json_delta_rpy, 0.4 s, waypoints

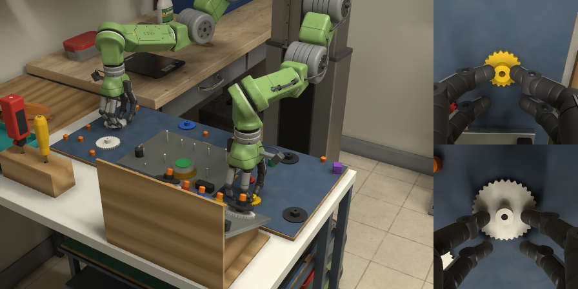R 518 -263 32, 0 0 -100, -99 -12 0, 30, tips 18 -22 146, 18 23 147, -18 22 147, -18 -22 147. L 592 257 32, 1 0 -100, 99 12 1, 12, tips 18 10 147, 18 -18 145, -18 -23 146, -18 23 146. Base. Camera 1470 883 793, -67 -54 -50, -63 78 -1

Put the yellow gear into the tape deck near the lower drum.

{"right": {"grip": 0.12, "thumb": {"thumb_x": 0.0, "thumb_y": 9.0, "thumb_z": -1.4}, "index": {"index_x": 0.0, "index_y": -7.3, "index_z": -2.0}, "middle": {"middle_x": 0.0, "middle_y": -0.2, "middle_z": 0.5}, "ring": {"ring_x": 0.0, "ring_y": -0.5, "ring_z": 0.6}}, "left": {"position": {"x": -0.2, "y": 0.0, "z": -0.4}, "grip": 0.00, "thumb": {"thumb_x": 0.0, "thumb_y": -6.4, "thumb_z": -2.3}, "index": {"index_x": 0.0, "index_y": 8.2, "index_z": -3.3}, "middle": {"middle_x": 0.0, "middle_y": 0.1, "middle_z": 0.1}, "ring": {"ring_x": 0.0, "ring_y": -0.1, "ring_z": 0.1}}, "base": {"forward": -0.1, "left": 0.0, "turn_left": 0.0}}
